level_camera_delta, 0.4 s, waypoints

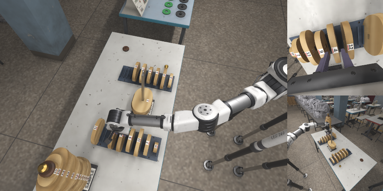R -115 914 269, 0 100 0, -97 0 25, 36. Base. Camera 1057, 1 88 48, 100 -1 0

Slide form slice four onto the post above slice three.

R498534496500500500500
